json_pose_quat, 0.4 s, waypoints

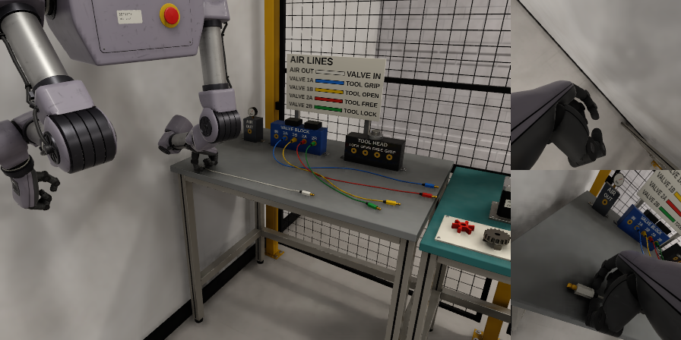R 274 -350 -2, 0 0 -100, 5 -100 0, 6, tips 16 32 109, 22 61 110, 5 44 74, -11 40 66, -27 37 59. L 181 188 120, 28 -78 -56, -11 -60 79, 5, tips 16 -32 108, 22 -61 109, 5 -44 74, -11 -40 66, -27 -37 60. Base. Camera -837 388 559, 69 -61 -39, -67 -74 -2
{"right": {"position": [0.274, -0.350, -0.002], "rotation": [0.002, 1.000, 0.023, 0.001], "gripper": 0.006, "thumb": [0.016, 0.032, 0.109], "index": [0.022, 0.061, 0.110], "middle": [0.005, 0.044, 0.074], "ring": [-0.011, 0.040, 0.066], "little": [-0.027, 0.037, 0.059]}, "left": {"position": [0.181, 0.188, 0.120], "rotation": [0.447, 0.882, 0.013, 0.150], "gripper": 0.005, "thumb": [0.016, -0.032, 0.108], "index": [0.022, -0.061, 0.109], "middle": [0.005, -0.044, 0.074], "ring": [-0.011, -0.040, 0.066], "little": [-0.027, -0.037, 0.060]}, "base": [0.000, 0.000, 0.000]}

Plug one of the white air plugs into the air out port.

{"right": {"position": [0.275, -0.350, -0.002], "gripper": 0.000, "thumb": [0.016, 0.037, 0.109], "index": [0.022, 0.055, 0.110], "middle": [0.005, 0.043, 0.074], "ring": [-0.012, 0.040, 0.066]}, "left": {"gripper": 0.006, "middle": [0.005, -0.044, 0.075]}}
